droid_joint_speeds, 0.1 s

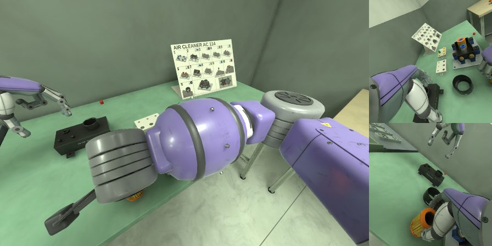R joints 113 5 -88 124 48 -88 78, 347 150 929, 0 -1 -100, 78 63 -1, 49, tips 15 13 124, 24 77 125, 6 77 125, -10 40 62. L joints 104 92 -54 116 99 -71 1, 439 351 1052, 0 0 -100, -90 43 0, 75, tips 15 -2 124, 24 -91 125, 6 -92 126, -10 -40 66. Torso joints 379. Base. Head 0 41. Camera 186 0 1266, 75 0 -66, 0 -100 0

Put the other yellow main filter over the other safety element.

[0.24, 0.30, 0.25, -0.03, 0.38, 0.13, -0.29, 0.65, 0.000, 0.000, 0.000, 0.000, 0.000, 0.000, 0.000, 0.000, 0.000, 0.000, 0.000, -0.009, -0.01, -0.01, -0.01, 0.00, -0.01, 0.01, 0.01, 0.22, 0.000, 0.000, 0.000, 0.000, 0.000, 0.000, 0.000, 0.000, 0.000, 0.000, 0.000, 0.000, 0.005, 0.000, 0.000, 0.00, 0.00, 0.00]
